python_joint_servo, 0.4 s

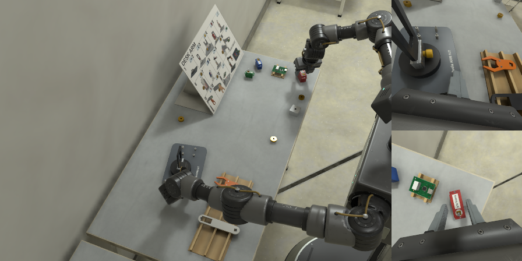R joints 104 70 -123 95 -65 -17 -14, 483 -609 47, 21 -27 -94, -79 -61 0, 44. L joints 80 10 -113 27 -45 61 -148, 681 124 25, -7 -73 -68, -99 11 -2, 0. Torso joints 690. Base. Camera 176 1032 1657, 30 -55 -78, -90 -43 -3
right.servo_j([1.819, 1.222, -2.150, 1.661, -1.141, -0.290, -0.241])
right.gripper.move(0.044)
left.servo_j([1.403, 0.177, -1.975, 0.467, -0.788, 1.060, -2.586])
left.gripper.move(0.000)
torso.move(0.690)
base.move(0.000, 0.000, 0.000)

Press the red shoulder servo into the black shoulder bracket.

right.servo_j([1.813, 1.207, -2.149, 1.639, -1.140, -0.274, -0.247])
right.gripper.move(0.000)
left.servo_j([1.372, 0.134, -2.050, 0.396, -0.731, 1.102, -2.538])
torso.move(0.688)
